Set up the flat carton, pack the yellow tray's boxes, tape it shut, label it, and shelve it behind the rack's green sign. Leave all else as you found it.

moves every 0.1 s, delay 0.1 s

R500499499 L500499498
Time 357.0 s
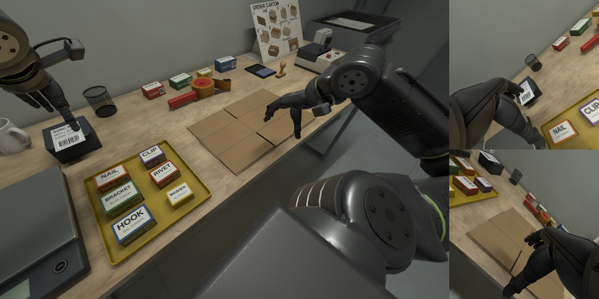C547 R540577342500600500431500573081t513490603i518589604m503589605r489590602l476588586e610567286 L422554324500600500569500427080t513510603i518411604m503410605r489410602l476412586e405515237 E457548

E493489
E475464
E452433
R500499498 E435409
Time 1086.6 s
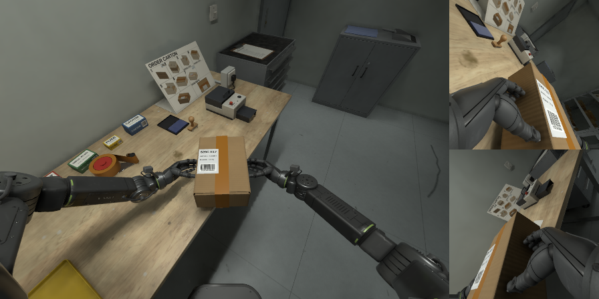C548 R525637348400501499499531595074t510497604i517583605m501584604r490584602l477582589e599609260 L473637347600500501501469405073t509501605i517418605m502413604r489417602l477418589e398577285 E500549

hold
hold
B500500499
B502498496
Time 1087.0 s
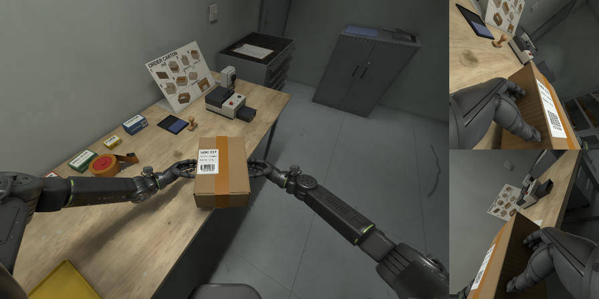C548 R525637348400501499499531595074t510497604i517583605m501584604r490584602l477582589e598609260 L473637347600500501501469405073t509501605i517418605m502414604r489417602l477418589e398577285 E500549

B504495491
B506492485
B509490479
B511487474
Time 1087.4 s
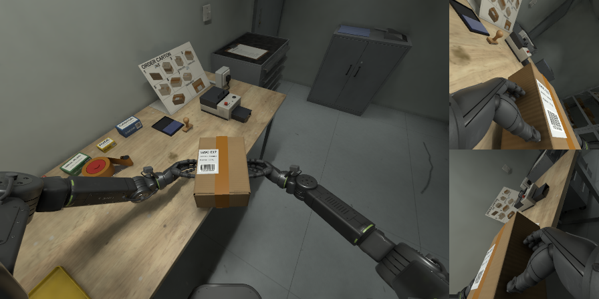C548 R526637348400501499499531595074t510497604i517583605m501584604r490584602l477582589e599609261 L473637347600500501501469405073t509501605i517418605m502414604r489417602l477418589e399577286 E500549

B513484469
B515481464
B517479458
B519476454
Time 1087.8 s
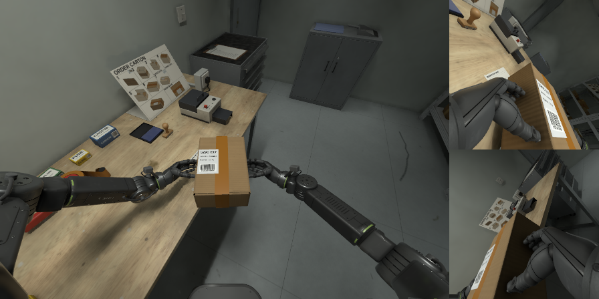C548 R526637348400501499499531595074t510497604i517583605m501584604r490584602l477582589e599609261 L474637347600500501501469405073t509501605i517418605m502414604r489417602l477418589e399577285 E500549

B521474449
B522471445
B523469440
B525467437
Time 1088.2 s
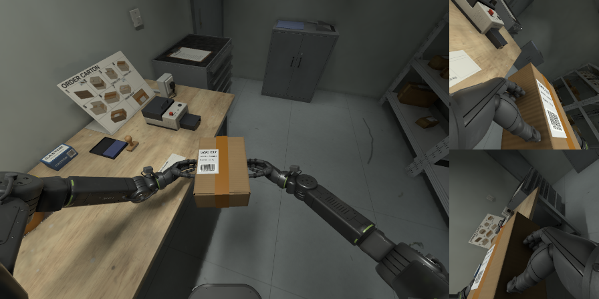C548 R526638348400501499499531595074t510497604i517583605m501584604r490584602l477582589e599609260 L474637347600500501501469405073t509501605i517418605m502413604r489417602l477418589e399577285 E500549

B527465433
B528463429
B529461425
B530460423
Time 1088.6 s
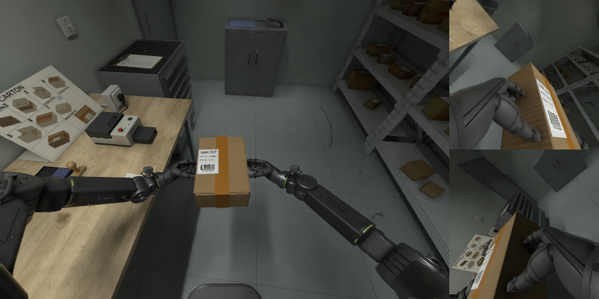C548 R526638348400501499499531595074t510497604i517583605m501584604r490584602l477582589e599609260 L474637347600500501501469405073t509501605i517418605m502413604r489417602l477418589e399577285 E500549

B531458421
B532457418
B533456415
B534455414
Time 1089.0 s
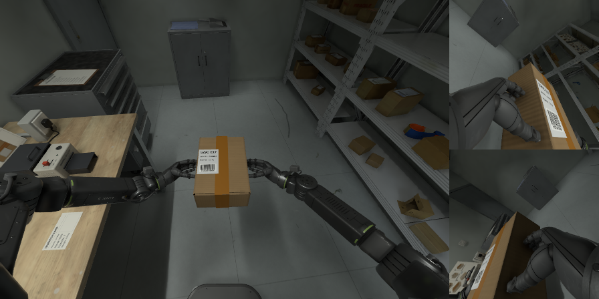C548 R525637348400501499499531595074t510497604i517583605m501584604r490584602l477582589e599609260 L473637347600500501501469405073t509501605i517418605m502413604r489417602l477418589e398577285 E500549

B534454413
B534453412
B534453411
B535452411
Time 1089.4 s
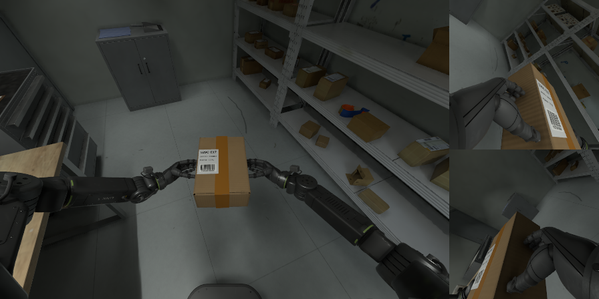C548 R525637347400501499499531595074t510497604i517583605m501584604r490584602l477582589e599609260 L473637347600500501501469405073t509501605i517418605m502413604r489417602l477418589e398577284 E500549

B535452410
B534453411
B534454411
B534454413
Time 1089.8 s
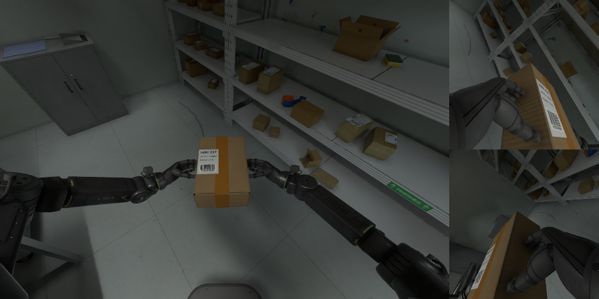C548 R525638347400501499499531595074t510497604i517583605m501584604r490584602l477582589e599609259 L473637347600500501501469405073t509501605i517418605m502413604r489417602l477418589e398577284 E500549

B533454414
B532455416
B532457417
B531458419
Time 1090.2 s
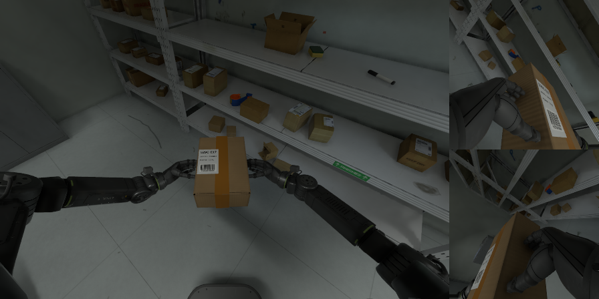C548 R525637347400501499499531595074t510497604i517583605m501584604r490584602l477582589e598609260 L473637347600500501501469405073t509501605i517418605m502413604r489417602l477418589e398577285 E500549

B530459422
B530461426
B529463429
B527465432
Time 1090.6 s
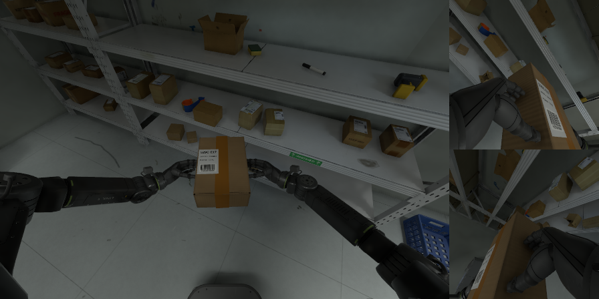C548 R525637347400501499499531595074t510497604i517583605m501584604r490584602l477582589e598609260 L473637347600500501501469405073t509501605i517418605m502413604r489417602l477418589e398577285 E500549

B525466436
R490496496 B524468440
B523471444
B521474448
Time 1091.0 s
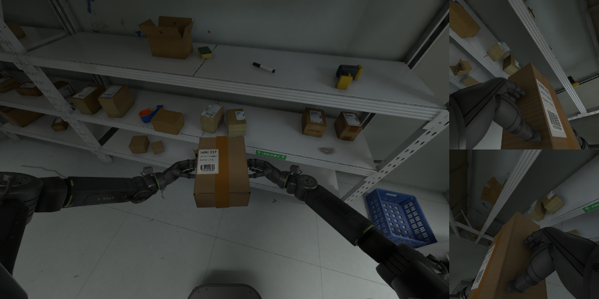C548 R525637348400501499499531595074t510497604i517583605m501584604r490584602l477582589e598609260 L473637347600500501501469405073t509501605i517418605m502413604r489417602l477418589e397577285 E500549

B519476453
B517478457
B515481462
B513484468
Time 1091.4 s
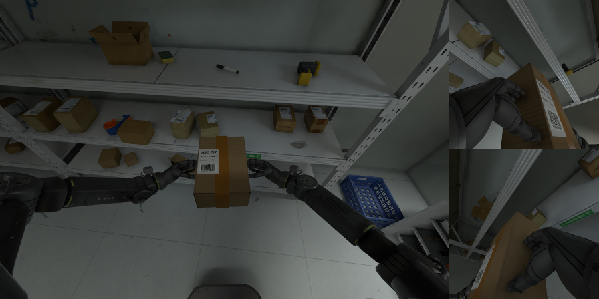C548 R525638348400501499499531595074t510497604i517583605m501584604r490584602l477582589e598609260 L473637347600500501501469405073t509501605i517418605m502413604r489417602l477418589e398577285 E500549

B511486473
B509489478
B507492484
B505495490
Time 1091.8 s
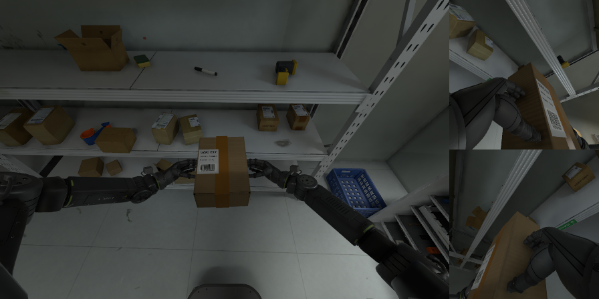C548 R525638348400501499499531595074t510497604i517583605m501584604r490584602l477582589e598609260 L473637347600500501501469405073t509501605i517418605m502413604r489417602l477418589e397577285 E500549

B502497495
hold
hold
hold
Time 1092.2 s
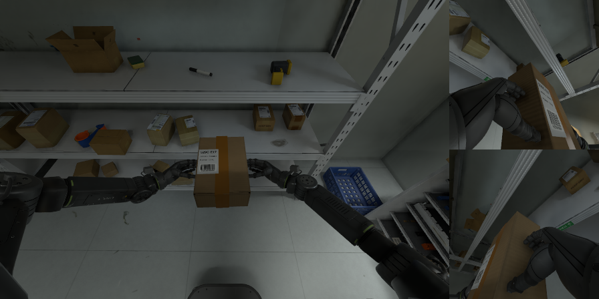C548 R525637348400501499499531595074t510497604i517583605m501584604r490584602l477582589e598609260 L473637347600500501501469405073t509502605i517418605m502413604r489417602l477418589e398577285 E500549

hold
hold
R500500499500500500500 L501500499500500500500
R500503498e499504501 L500503498e501504501
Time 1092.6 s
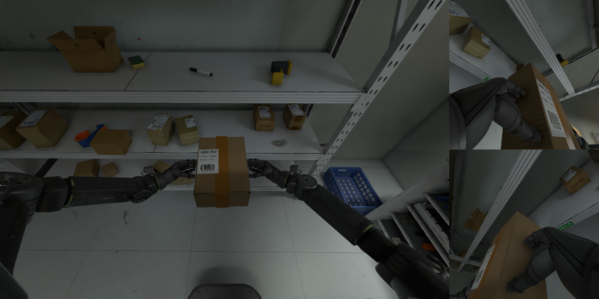C548 R525638348400501499499532595074t510497604i517583605m501584604r490584602l477582589e598609260 L473637347600500501501469405073t509502605i517418605m502413604r489417602l477418589e398577285 E500549

R500508498e499510502 L500508498e501510501
R499516498t501499500e498519502 L500516498t502502500m501503501e502518502
R500524500i500501500e497525502 L500524499e502525502
R500531500e496530501 L500531500e504530502
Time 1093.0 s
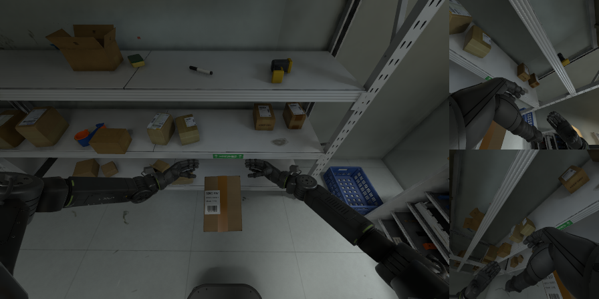C548 R525638348400501499499531595074t512496604i517582605m503583605r490584602l477582589e598609261 L473638348600500501501469405074t512504605i517418605m503417605r489417602l477418589e398577286 E500549

R500533500e495531501 L500533499e504532502
R500531498e497530500 L500531499e503531501
R500528498e498528501 L500528498e502529501
R500525498e500527501 L500525499e501527501
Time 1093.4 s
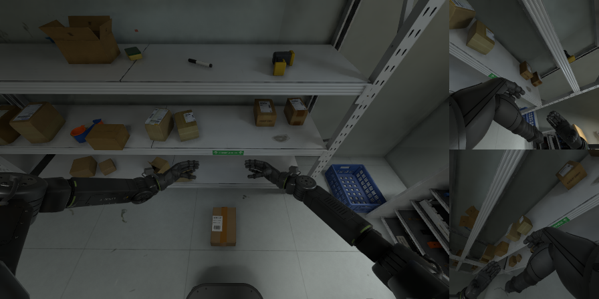C548 R525639348400501499499531595075t512496604i517583605m503583605r490584602l477582589e597610261 L473639347600500501501469405075t513505605i517418605m503417605r489417602l477418589e399578286 E500549

R500525499e500527501 L500525499e501527501
R501526499e500527501 L500526499e501527501
R501527500e499527501 L500527499e501528501
R501527499e499527501 L500526499e501528501
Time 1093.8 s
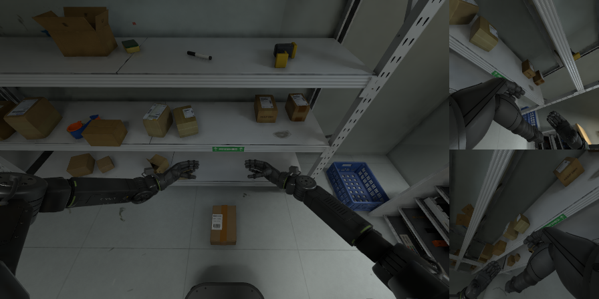C548 R525639348400501499499531595075t512496604i517583605m503583605r490584602l477582589e597610261 L473639347600500501501469405075t513505605i517418605m503417605r489417602l477418589e399578286 E500549

R500526499e499527501 L501526499e501527501
R500526499e499527501 L501526499e501527501
R500525499e500527501 L500526499e501527501
R500525499e500527501 L500525499e500527500
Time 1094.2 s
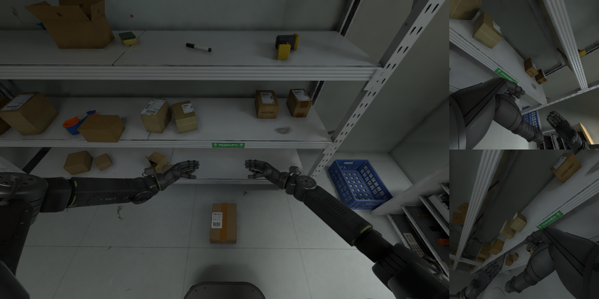C548 R525639348400501499499531595075t512496604i517583605m503583605r490584602l477582589e597610261 L473639347600500501501469405075t513505605i517418605m503417605r489417602l477418589e399578286 E500549

R500525499e500527501 L500525499e500527500
R500523499e501525502 L500523499e499525500
R500518499e503522502 L500518499e498522500
R500511499 L500511499
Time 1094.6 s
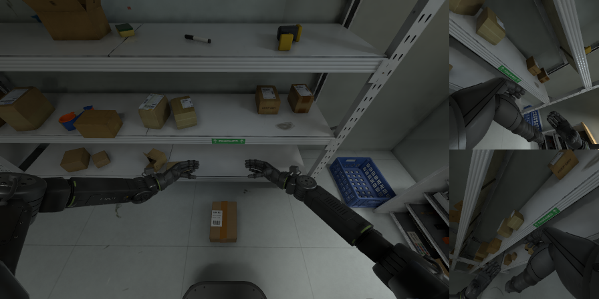C548 R525638348400501499499532595075t512496604i517583605m503583605r490584602l477582589e598610261 L473638347600500501501469405075t513505605i517418605m503417605r489417602l477418589e399578286 E500549

L500504499
hold
hold
hold
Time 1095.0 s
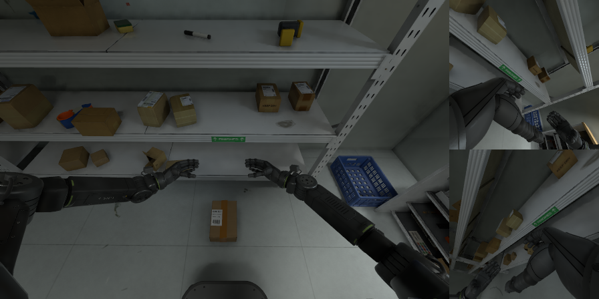C548 R525638348400501499499531595075t512496604i517583605m503583605r490584602l477582589e598609261 L473637347600500501501469405075t513505605i517418605m503417605r489417602l477418589e398577286 E500549

hold
hold
hold
hold
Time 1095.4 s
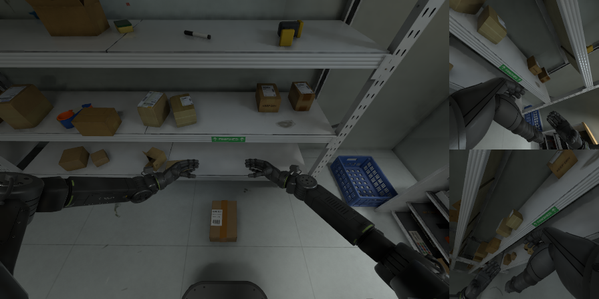C548 R525638348400501499499531595075t512496604i517583605m503583605r490584602l477582589e598609261 L473638347600500501501469405075t513505605i517418605m503417605r489417602l477418589e398577286 E500549

hold
B502500500
B512499500
B525499500
B536498500
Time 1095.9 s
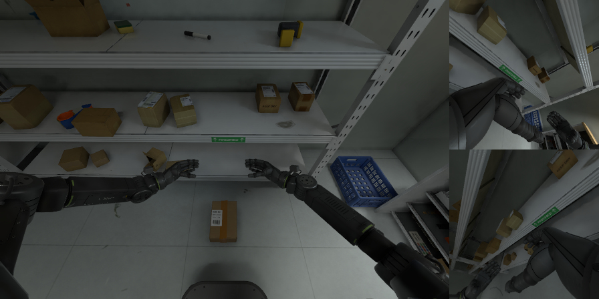C548 R525637349400501499499531595075t512496604i517583605m503583605r490584602l477582589e598610265 L473637348600500501501469405075t513505605i517418605m503417605r489417602l477418589e399578290 E500549

B539498500
B535498500
B524499500
hold
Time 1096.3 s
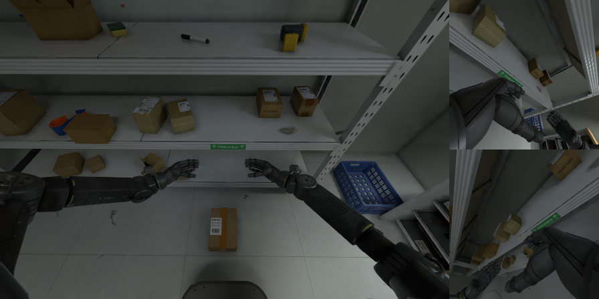C548 R525638347400501499499532595075t512496604i517583605m503583605r490584602l477582589e598609260 L473638347600500501501468405075t513505605i517418605m503417605r489417602l477418589e398577285 E500549

B502500500
B501500500
B502500500
B504500500
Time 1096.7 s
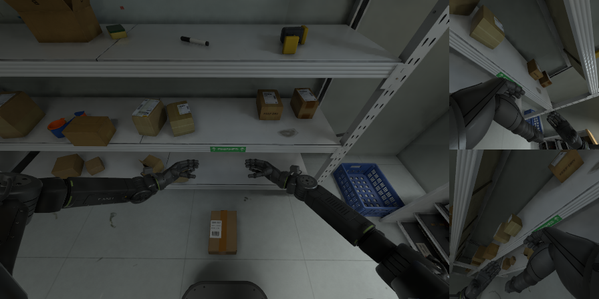C548 R525637348400501499499531595075t512496604i517583605m503583605r490584602l477582589e598609262 L473637348600500501501469405075t513505605i517418605m503417605r489417602l477418589e398578287 E500549

B505500500
B506500500
B506500500
B508500500
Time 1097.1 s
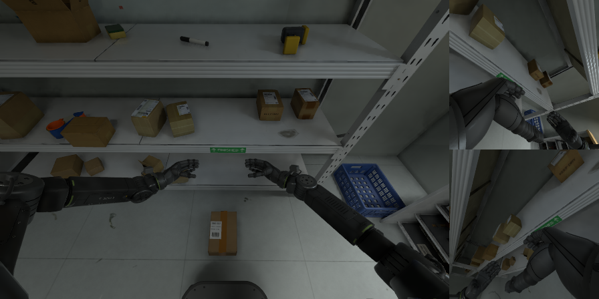C548 R525638348400501499499531595075t512496604i517583605m503583605r490584602l477582589e598609261 L473638347600500501501469405075t513505605i517418605m503417605r489417602l477418589e398577286 E500549

B508499500
B509499500
B510499500
B510500500
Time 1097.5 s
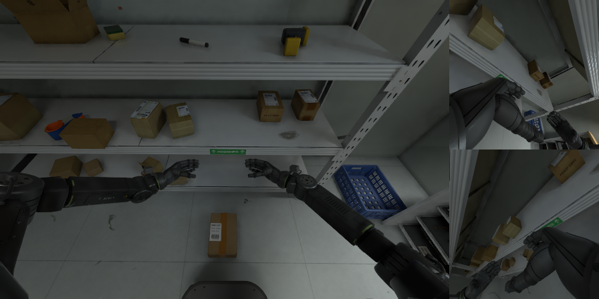C548 R525638348400501499499531595075t512496604i517583605m503583605r490584602l477582589e598609262 L473638347600500501501469405075t513505605i517418605m503417605r489417602l477418589e398577286 E500549

B510500500
B511500500
B511499500
B511499500
